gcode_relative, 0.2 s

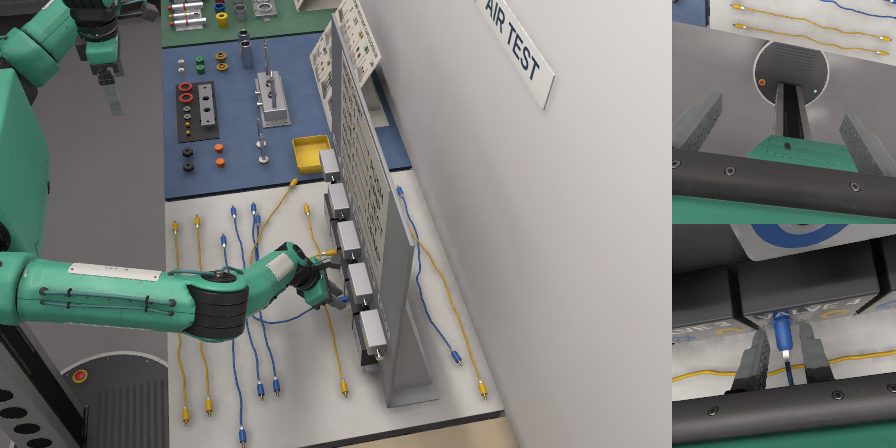R 719 -78 68, 57 -1 -82, -1 -100 0, 28. L 329 115 603, 0 0 -100, 0 -100 0, 110. Base. Camera 540 -935 1355, 13 64 -76, 98 -19 0

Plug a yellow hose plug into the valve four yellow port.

T1 G91 G1 X0.0 Y-0.4 Z0.1
M100 (base) -0.3 0.0 0.0
